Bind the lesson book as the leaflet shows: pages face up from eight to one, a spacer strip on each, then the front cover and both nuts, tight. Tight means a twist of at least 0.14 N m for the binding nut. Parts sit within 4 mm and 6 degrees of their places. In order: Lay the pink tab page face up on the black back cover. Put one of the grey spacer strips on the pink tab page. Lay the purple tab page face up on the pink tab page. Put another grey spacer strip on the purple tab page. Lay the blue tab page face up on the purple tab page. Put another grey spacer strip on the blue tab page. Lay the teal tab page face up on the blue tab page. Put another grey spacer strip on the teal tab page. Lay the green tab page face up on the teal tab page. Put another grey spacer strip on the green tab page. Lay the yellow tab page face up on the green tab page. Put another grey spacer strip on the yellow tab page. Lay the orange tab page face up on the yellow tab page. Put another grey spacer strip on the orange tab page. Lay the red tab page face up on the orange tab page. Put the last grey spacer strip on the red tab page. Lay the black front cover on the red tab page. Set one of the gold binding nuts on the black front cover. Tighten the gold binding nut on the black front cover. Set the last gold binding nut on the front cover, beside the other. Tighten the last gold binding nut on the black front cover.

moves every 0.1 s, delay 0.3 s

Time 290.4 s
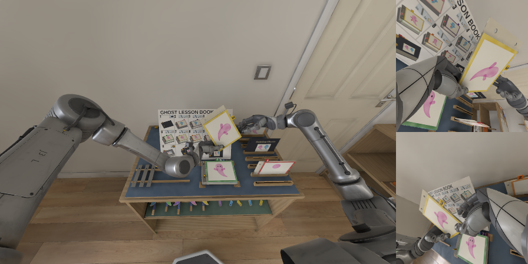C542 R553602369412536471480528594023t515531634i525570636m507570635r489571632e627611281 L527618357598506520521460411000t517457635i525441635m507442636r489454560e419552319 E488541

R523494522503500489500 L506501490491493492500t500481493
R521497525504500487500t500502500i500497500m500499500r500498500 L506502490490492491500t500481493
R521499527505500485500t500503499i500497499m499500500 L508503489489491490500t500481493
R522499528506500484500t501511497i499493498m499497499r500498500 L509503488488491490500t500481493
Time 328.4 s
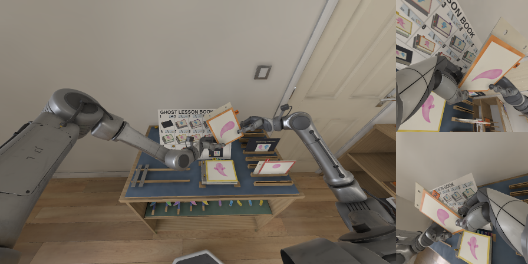C542 R548603367411536471481528594000t517541634i525557636m507556634r489555632e625614280 L528616359599510512515464408022t516467634i525429635m507430635r490457571e419549319 E488541

Lt501495500i500507500m500506500
Lt501495500m500506500
Lt501496500i500506500m500505500
Lt501496500i500507499m500506499
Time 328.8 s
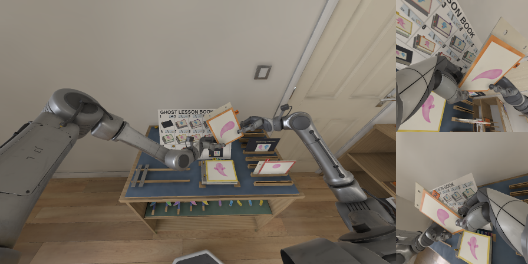C542 R548603367411536471481528594000t517541634i525557636m507556634r489555632e625614280 L528616359599510512515464408021t516468634i525431636m507431636r489457571e419549319 E488541

Lt501496500i500507499m500506499
Lt501496500i500506500m500505500
Lt500501500i501500500m500504500
Lt501493498i499503499m500501499
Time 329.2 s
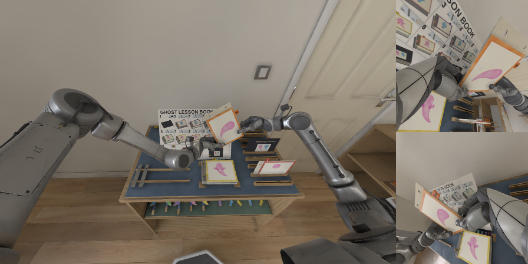C542 R548603367411536471481528594000t517541634i525557636m507556634r489555632e625614280 L528616359599510512515464408007t517462634i525439636m507439635r489457571e419549319 E488541

L500499499t502486495i498505497m499503497r500500497
Lt502480493i498508496m499506496
Lt502482493i498509496m499507496r500500497
Lt501483494r500500497
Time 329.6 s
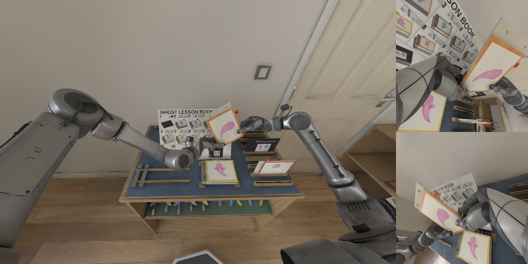C542 R548603367411536471481528594000t517541634i525557636m507556634r489555632e625614280 L528616359599510512515464408002t517460634i526442636m507442635r489457571e419549319 E488541

Lt501484494m500508496r500500497
Lt501484494r500500497
Lt501484494r500499497
Rt503520493i497489496m499495498r500497498 Lt501483494r500499497
Rt501507498i499496499m500498499r500499499 Lt501483494r500499497
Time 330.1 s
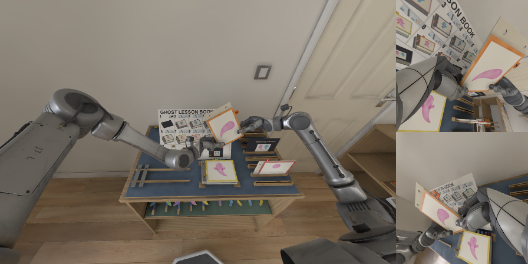C542 R548603367411536471481528594000t517541634i525557636m507556634r489555632e625614280 L528616359599510512515464408000t517458634i526442635m506442634r489457566e419549319 E488541

Rt500499500i501500500m501500500r500501500 Lt501484494r500499498
Ri501500500m500501500 Lt501484494
Ri500501500r500501500 Lt501484494r500498499
Rt500500499i499501499m500501499r500502500 Lt501484494
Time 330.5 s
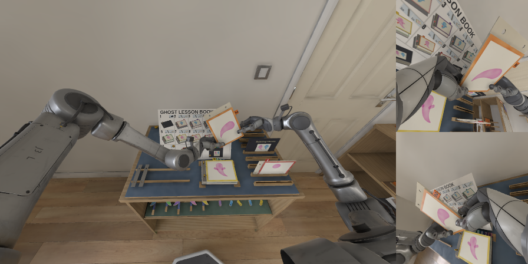C542 R548603367411536471481528594000t517541635i525558636m507556634r489555631e625614280 L528616359599510512515464408000t517458634i526442635m507442634r489455562e419549319 E488541

Rt500498499i500503499m500503499r500503500 Lt501484494
Rt499494499i500509499m500508500r500508500 Lt501484494
Rt499491500i500511499m500511501r500511500 Lt501484494
Rt499494500i499508500m500509501 Lt501484494m499507497
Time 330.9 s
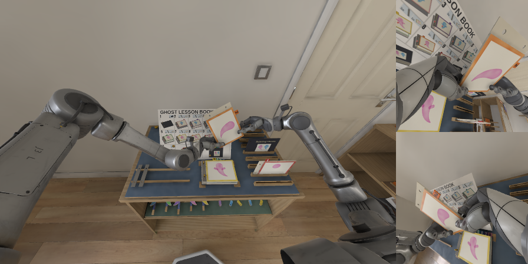C542 R548603367411536471481528594003t517539635i525560636m507558634r489556631e625614280 L528616359599510512515464408000t517458634i526442635m507442634r489453560e419549319 E488541

Rm500505501r500507500 Lt501484494
Lt501484494
Rr499503500 Lt501484494
Lt501484494i498510496
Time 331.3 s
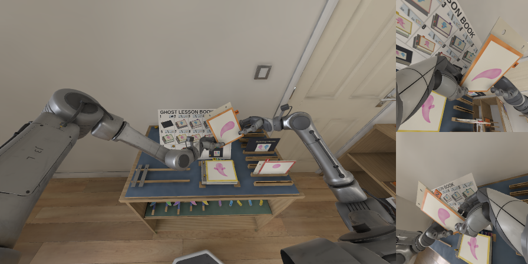C542 R548603367411536471481528594022t515531634i525570635m507569634r489567631e625614280 L528616359599510512515464408000t517458634i526442635m507442634r489453560e419549319 E488541

Lt501484494
Lt501484494
Lt501484494
Lt501484494
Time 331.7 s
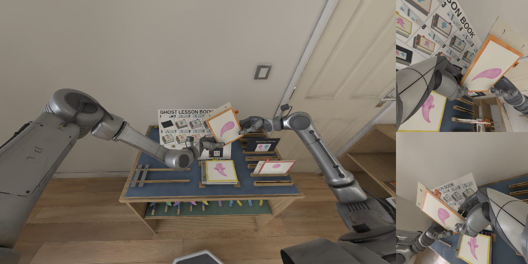C542 R548603367411536471481528594024t515531634i525571635m507570635r488571631e625614280 L528616359599510512515464408000t517458634i526442635m507442635r489453560e419549319 E488541

R502498499 L496500498t501484494
R505496500 L493502497t501484494
R509495502 L493504496499499499500t501484494
R512494503 L495504495497498497500t500484494
R516492504 L499503494495497496500t500484494
R520490503500500499500 L502501494494496495500t500484494
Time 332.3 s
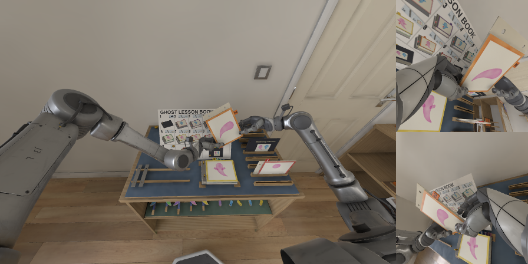C542 R549603368411536471481528594024t515530634i525571635m507570635r488571631e625614280 L527617359599510512515464408000t517459634i526442635m507442635r489453560e418549319 E488541

R524491501501500496500 L505500492493494494500t500484494
R526492497502500493500 L506501491492493493500t500484494
R524495492503499490500 L507502490491493492500t500484494
R521497489504499488500i500499500m499499500r500498500 L507502489490493491500t500484494
